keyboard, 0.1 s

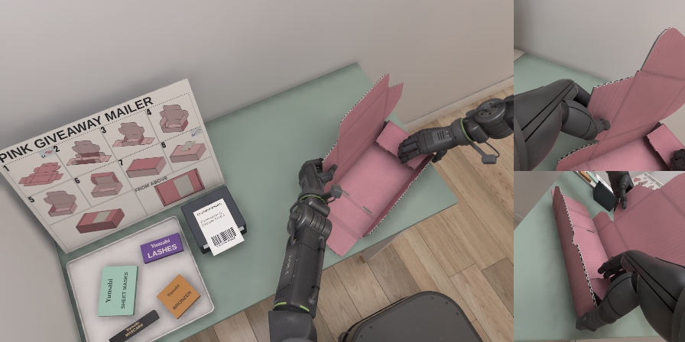R 408 912 445, -6 100 -1, -100 -6 -2, 72, tips 13 -3 104, 17 81 105, 3 82 105, -11 82 102, -23 83 89. L 170 847 398, 72 45 53, 63 -11 -77, 0, tips 13 -33 104, 18 -42 105, 3 -41 105, -10 -39 102, -24 -40 92. Base. Camera 1738, 0 91 41, 100 0 0

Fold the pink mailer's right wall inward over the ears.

R> f1 w4 q4 j1 x1
